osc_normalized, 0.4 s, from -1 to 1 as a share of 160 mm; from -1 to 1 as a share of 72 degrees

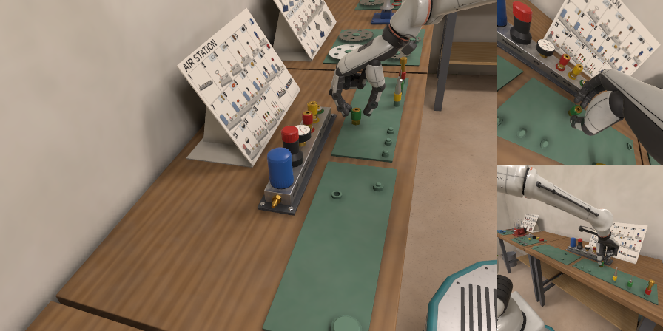R 562 -182 45, 0 0 -100, 100 1 0, 32, tips 22 40 176, 33 95 178, 9 92 178, -14 57 94, -30 55 84. Base. Camera 396 801 598, 38 -72 -58, -92 -37 -13

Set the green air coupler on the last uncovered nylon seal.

[0.000, 0.000, 0.000, 0.000, 0.000, 0.000, 0.68, -0.005, 0.023, 0.000, 0.000, -0.036, 0.000, 0.000, -0.046, 0.000, 0.000, 0.000, 0.000, 0.000, 0.000, 0.000, 0.000, 0.000, 0.000]
